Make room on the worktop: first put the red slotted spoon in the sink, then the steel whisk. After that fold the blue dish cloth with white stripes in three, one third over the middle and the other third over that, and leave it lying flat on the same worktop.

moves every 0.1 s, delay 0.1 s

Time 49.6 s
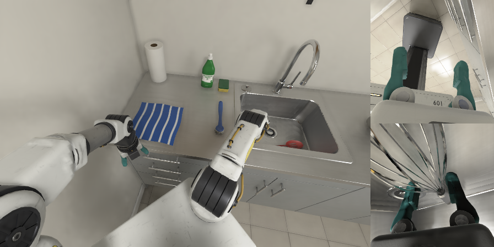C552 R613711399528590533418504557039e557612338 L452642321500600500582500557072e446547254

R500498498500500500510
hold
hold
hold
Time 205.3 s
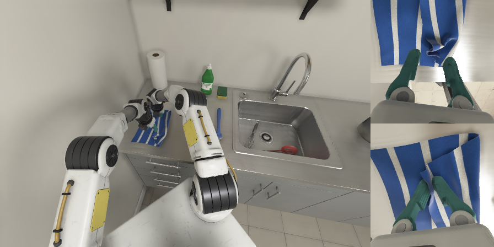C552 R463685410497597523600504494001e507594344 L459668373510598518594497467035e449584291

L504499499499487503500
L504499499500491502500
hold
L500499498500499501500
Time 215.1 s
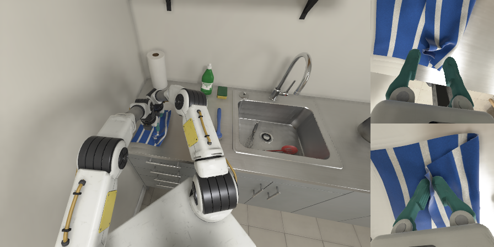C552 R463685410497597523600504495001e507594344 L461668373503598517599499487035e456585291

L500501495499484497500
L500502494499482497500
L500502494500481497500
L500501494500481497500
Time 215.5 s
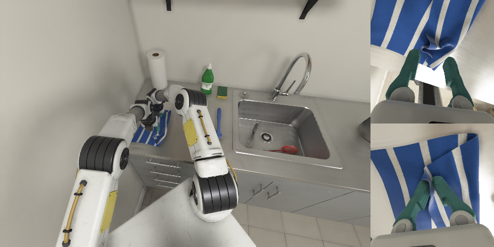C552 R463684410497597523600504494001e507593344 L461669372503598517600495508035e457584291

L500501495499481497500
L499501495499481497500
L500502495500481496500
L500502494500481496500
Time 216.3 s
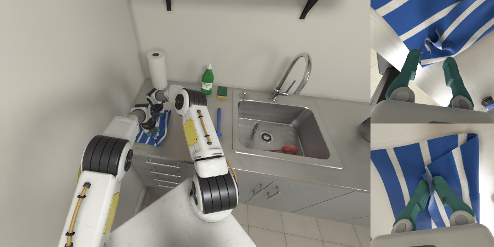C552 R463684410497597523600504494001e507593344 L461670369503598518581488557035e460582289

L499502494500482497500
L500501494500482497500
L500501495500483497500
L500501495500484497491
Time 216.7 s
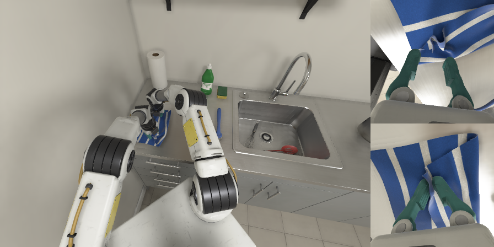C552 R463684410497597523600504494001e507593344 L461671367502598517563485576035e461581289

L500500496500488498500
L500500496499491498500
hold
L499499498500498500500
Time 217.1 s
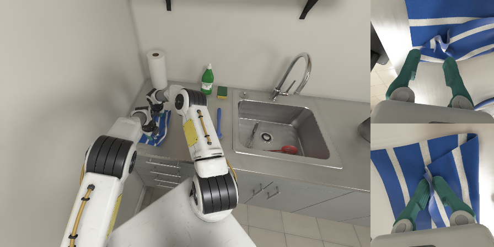C552 R463684410497597523600504494001e507593344 L461672366503598517548484586035e462581288

hold
hold
hold
hold
hold
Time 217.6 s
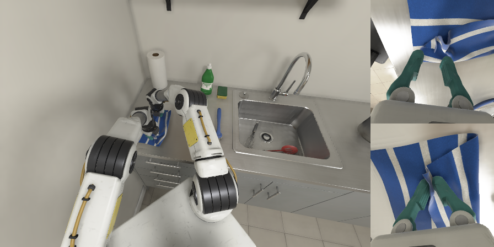C552 R463684410497597523600504495001e507593344 L461672366502598517546484587026e463581288

hold
hold
hold
hold
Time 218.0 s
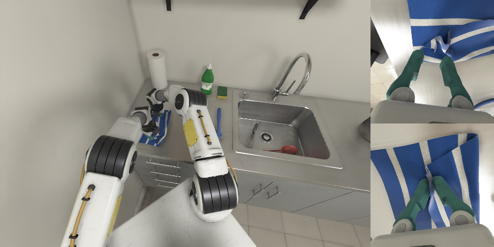C552 R463684410497597523600504494001e507593344 L461672366502598517546484587026e463581288

hold
hold
hold
hold
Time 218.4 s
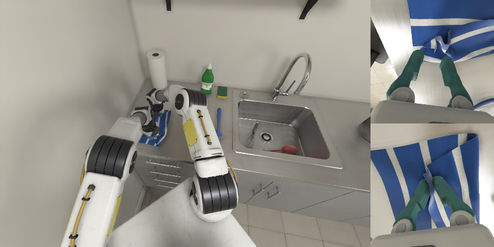C552 R463684410497597523600504495001e507593344 L461672366502598517546484587026e463581288

hold
hold
hold
hold
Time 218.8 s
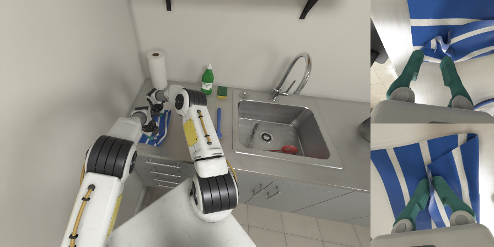C552 R463684410497597523600504494001e507593344 L461672366502598517546484587026e463581288

hold
hold
hold
hold
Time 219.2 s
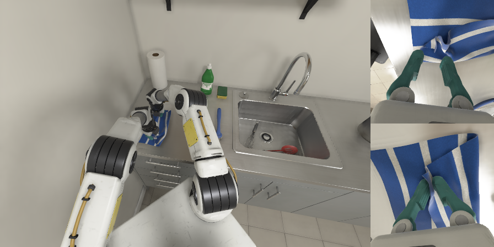C552 R463684410497597523600504495001e507593344 L461672366502598517546484587026e463581288

hold
hold
hold
hold
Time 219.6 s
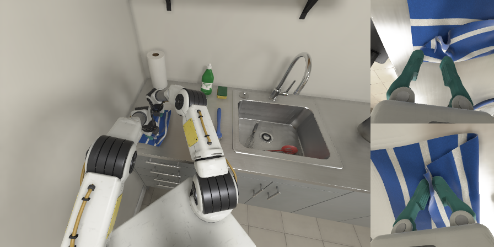C552 R463684410497597523600504495001e507593344 L461672366502598517546484587026e463581288

hold
hold
hold
hold
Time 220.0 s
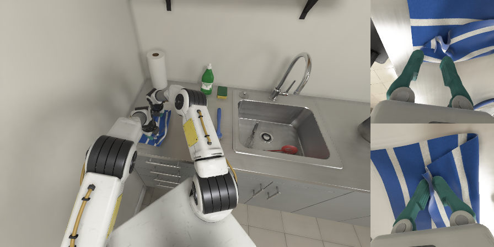C552 R463684410497597523600504494001e507593344 L461672366502598517546484587026e463581288

hold
hold
hold
hold
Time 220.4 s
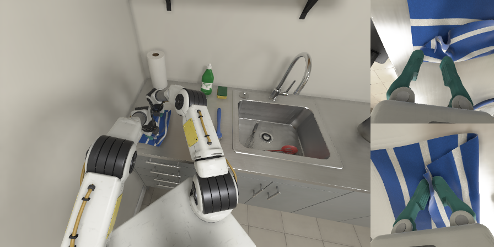C552 R463684410497597523600504494001e507593344 L461672366502598517546484587026e463581288

hold
hold
hold
hold
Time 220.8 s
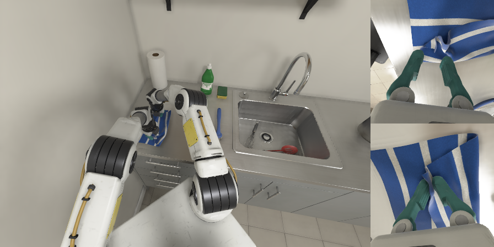C552 R463684410497597523600504494001e507593344 L461672366502598517546484587026e463581288

hold
hold
hold
hold
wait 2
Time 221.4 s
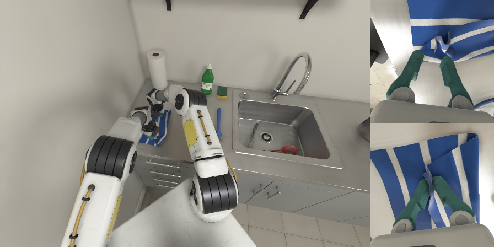C552 R463684410497597523600504494001e507593344 L461672366502598517546484587026e463581288

hold
hold
L500503500499497499495
L500507501498495499500
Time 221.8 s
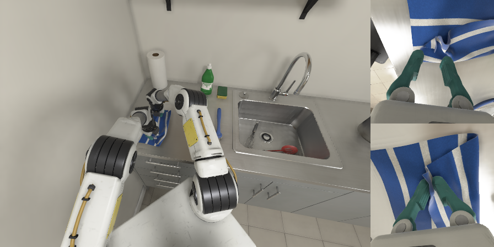C552 R463684410497597523600504495001e507593344 L461672366502598517546484587026e463581288

L499511502498493499500
R500499499 L499512502498493499505
L499514501499494499500
L499514501500496500500
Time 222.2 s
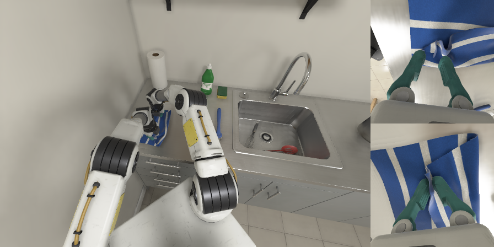C552 R463685410497597523600504495001e507593344 L461676367502599514539486591021e463585290

L500512501500498500500
L501510501
L501508500
L500506500501500500493
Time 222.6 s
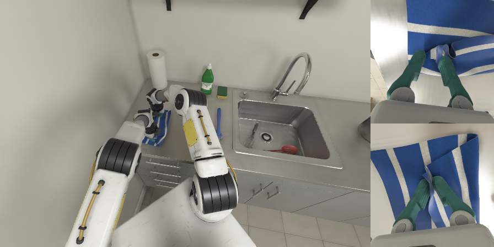C552 R463685410497597523600504494001e507593344 L461681368502599513535487593021e463590292

L500504499
L500502499500500500490
L500500500500500500492
L500500501500500500494
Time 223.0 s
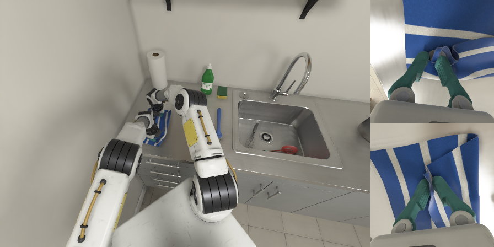C552 R463685410497597523600504494001e507593344 L461683368502599514535486593011e463592293

L500500501
L500500501
hold
hold
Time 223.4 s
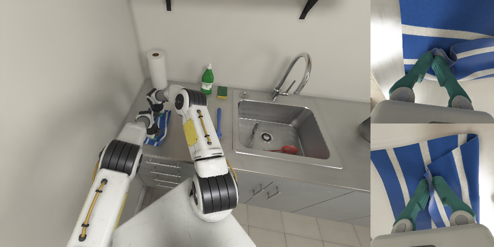C552 R463685410497597523600504494001e507593344 L461684369502599514535487593001e462593293

hold
hold
hold
hold
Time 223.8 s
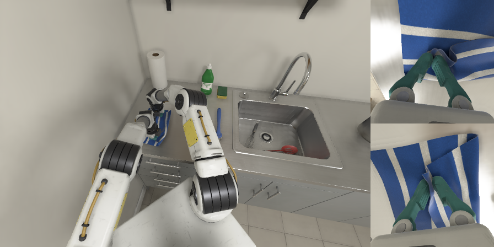C552 R463685410497597523600504494001e507594344 L461684370502599514535487593001e462593293

hold
hold
hold
hold
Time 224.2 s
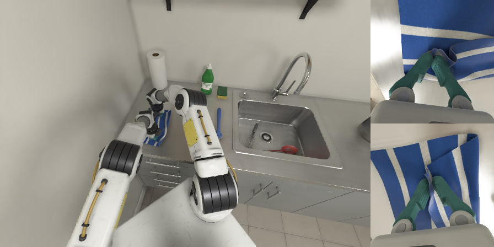C552 R463685410497597523600504494001e507594344 L461684370502599514535487593001e462593293

hold
hold
hold
hold
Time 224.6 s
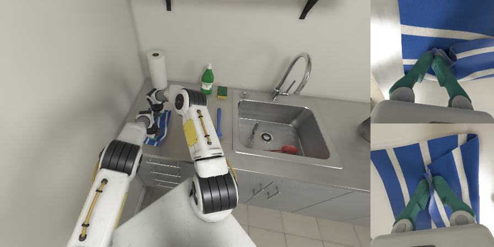C552 R463685410497597523600504494001e507594344 L461684370502599514535487593001e462593293

hold
hold
hold
hold
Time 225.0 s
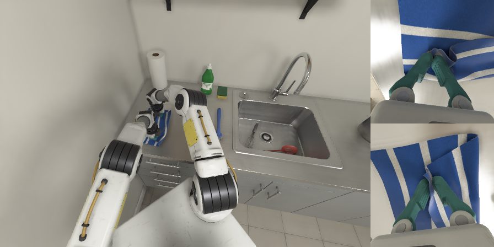C552 R463685410497597523600504495001e507594344 L461684370502599514535487593001e462593293

hold
hold
hold
hold
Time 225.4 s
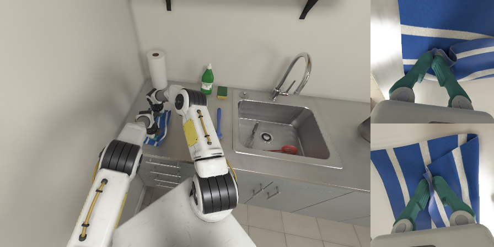C552 R463685410497597523600504494001e507594344 L461684370502599514535487593001e462593293

hold
hold
hold
hold
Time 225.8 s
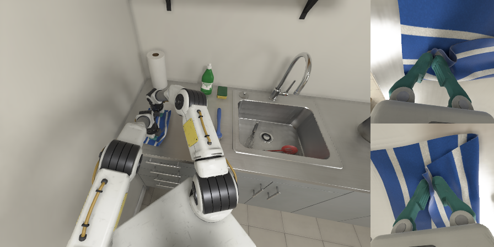C552 R463685410497597523600504495001e507594344 L461684370502599514535487593001e462593293

hold
hold
hold
hold
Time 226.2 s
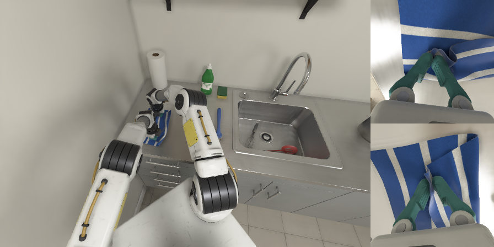C552 R463685410497597523600504495001e507594344 L461684370502599514535487593001e462593293

hold
hold
hold
hold
hold
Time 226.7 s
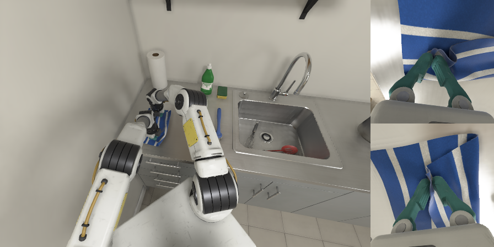C552 R463685410497597523600504494001e507594344 L461684370502599514535487593001e462593293

hold
hold
hold
hold
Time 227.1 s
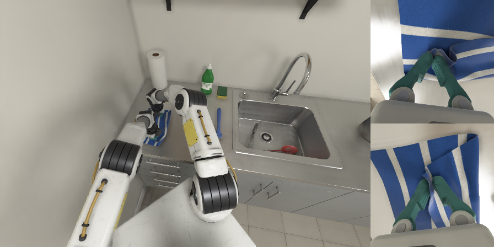C552 R463685410497597523600504494001e507594344 L461684370502599514535487593001e462593293

hold
hold
hold
hold
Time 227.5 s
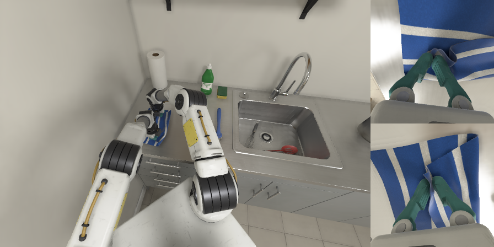C552 R463685410497597523600504494001e507594344 L461684370502599514535487593001e462593293

hold
L500499498500498500509
L499499497499495499517
L498498496499492499500
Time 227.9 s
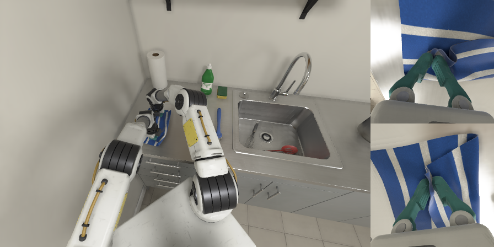C552 R463685410497597523600504494001e507594344 L461684369502599513534487593001e463593293

L498498495498489499526
L498498494497487499500
L497498493497487499523
L496499494498487499500
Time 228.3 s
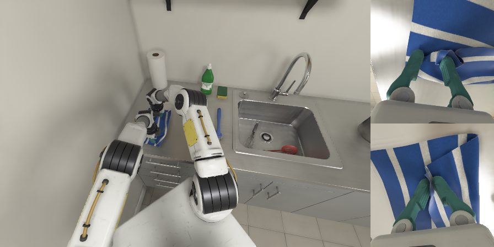C552 R463685410497597523600504494001e507594344 L460683368501599510519489598031e463593293

L496499494498487499500
L496499495498489500500
L497498496498491500500
hold
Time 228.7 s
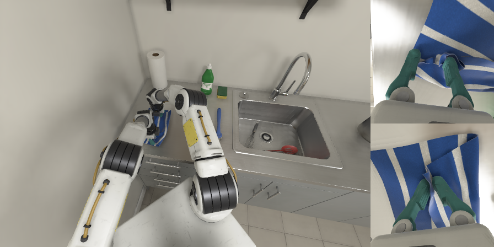C552 R463685410497597523600504495001e507593344 L459683366501600508503492600036e463593293

hold
hold
hold
hold
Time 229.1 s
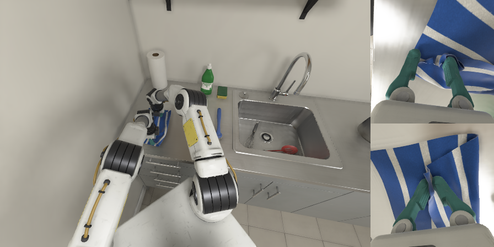C552 R463685410497597523600504494001e507593344 L458683366501600507500493600036e464593293

hold
hold
hold
hold
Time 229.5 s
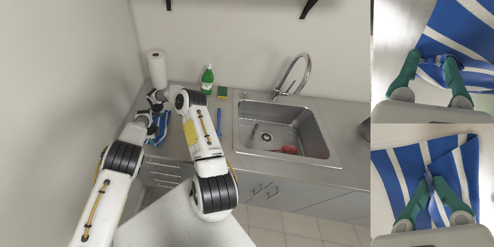C552 R463685410497597523600504494001e507593344 L458683366501600507500493600036e463593293

hold
hold
hold
hold
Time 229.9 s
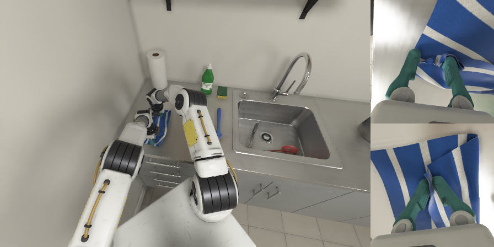C552 R463685410497597523600504494001e507593344 L458683366501600507500493600036e463593293

hold
hold
hold
hold
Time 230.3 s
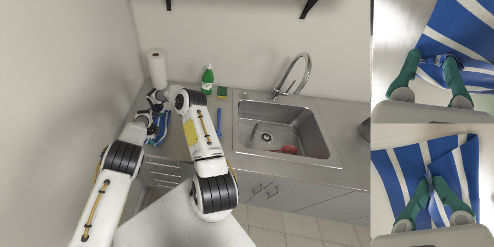C552 R463685410497597523600504494001e507593344 L458683366501600507500493600036e464593293

hold
hold
hold
hold
